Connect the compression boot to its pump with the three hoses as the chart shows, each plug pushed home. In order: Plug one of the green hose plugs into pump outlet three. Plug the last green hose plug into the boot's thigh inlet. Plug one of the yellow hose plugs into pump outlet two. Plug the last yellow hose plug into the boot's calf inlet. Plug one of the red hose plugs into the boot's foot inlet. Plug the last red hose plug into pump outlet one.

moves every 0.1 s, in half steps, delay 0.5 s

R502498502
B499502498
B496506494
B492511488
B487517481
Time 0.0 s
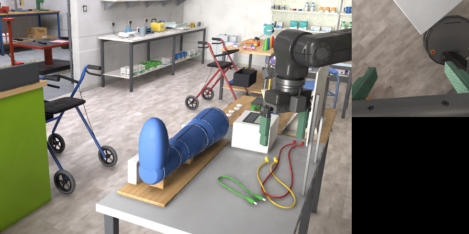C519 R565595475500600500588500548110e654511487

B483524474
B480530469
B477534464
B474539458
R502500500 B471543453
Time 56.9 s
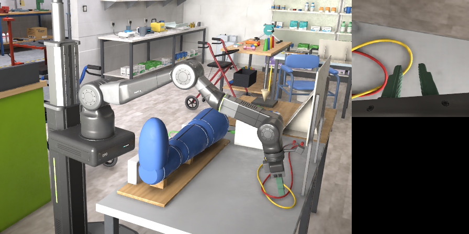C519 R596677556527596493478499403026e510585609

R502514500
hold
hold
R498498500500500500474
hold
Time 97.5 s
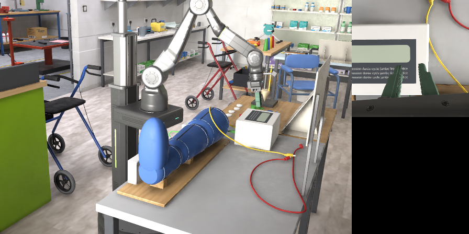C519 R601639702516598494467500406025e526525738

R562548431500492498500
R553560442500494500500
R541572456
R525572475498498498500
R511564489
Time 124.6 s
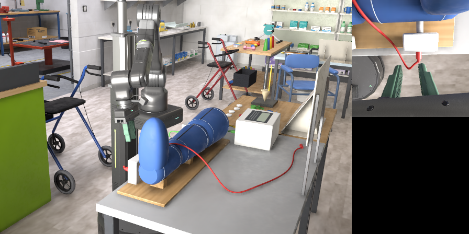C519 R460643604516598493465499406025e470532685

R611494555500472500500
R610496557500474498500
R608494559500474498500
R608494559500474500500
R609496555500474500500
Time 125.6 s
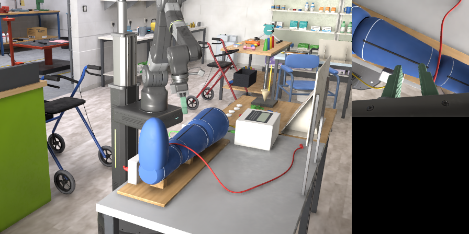C519 R515627631517599501510499401025e491520709

R609500553502474498500
R609500553500474498500
R609500553500474498500
R609504553500474498500
R607510552500474498500
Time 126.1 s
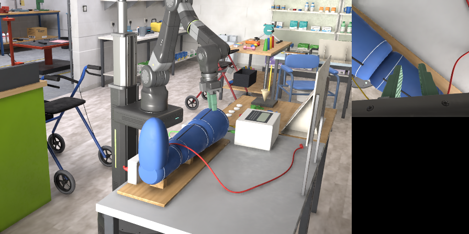C519 R542627644516599505533499406025e500520713

R607516554500474500500
R605524554500474500500
R601532552500474498500
R597542549500474498500
R595552547500476498500
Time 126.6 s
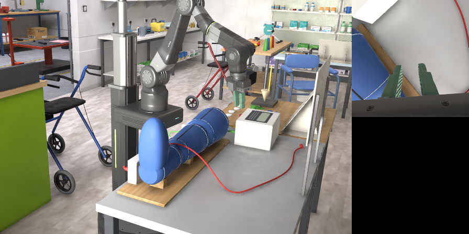C519 R575628659514599510558500418025e517525716

R596558543500476498500
R596556541500476498500
R598554545500476498500
R597550549500478498500
R597550549500478498500
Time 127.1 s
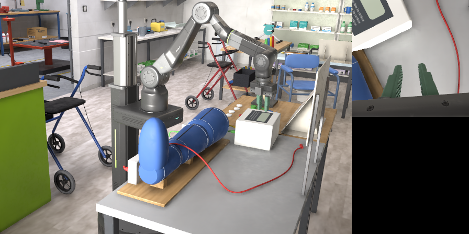C519 R604637673511599513576500435025e536537718

R597552547500476498500
R596556545500476498500
R592556543500478498500
R575560535500482498500
R553564526500486498500
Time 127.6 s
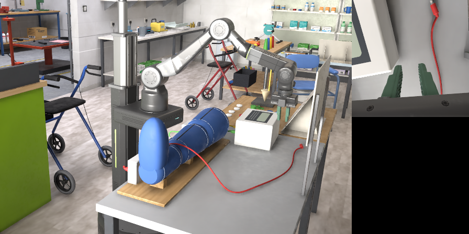C519 R631652685508598515589500454025e556557721

R529552513500492498500
R510536503
R500516498
R498504500500500500500
R496498500
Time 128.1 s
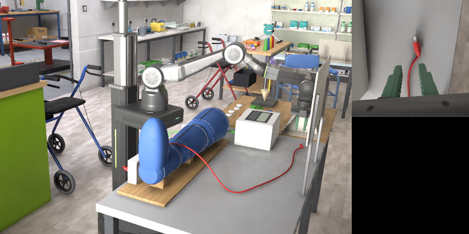C519 R655669697505598517596500473025e572588725

R496498500
hold
hold
R496498498
R494498497
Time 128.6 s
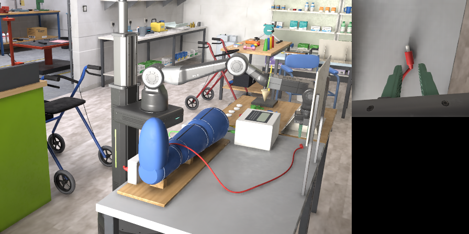C519 R658676698504598517597500475025e573593725

hold
hold
hold
R496508502500502500505
R498520504
R499538508500504500500
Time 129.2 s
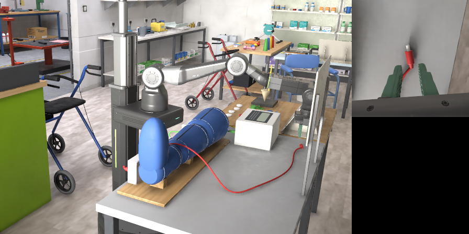C519 R657676697504598517597500475025e573593725

R501550512500506498500
R499548510500504498505
R497536508
R497522506500500500497
R498512504
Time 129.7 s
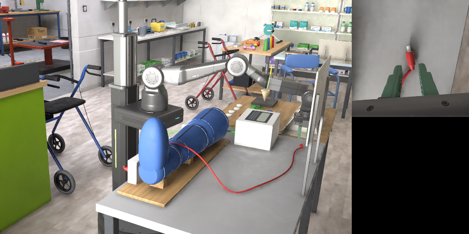C519 R658680698505598517596500473026e574595726

hold
R498500500
R498498500500500500472
hold
hold
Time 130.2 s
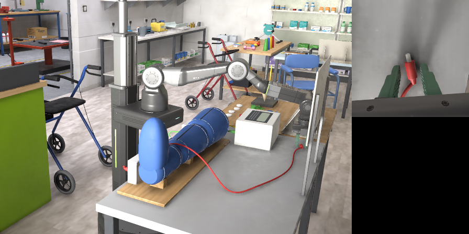C519 R658690700505598517596500471028e575600726

hold
hold
hold
R492482499498502500500
R488462497498504500500
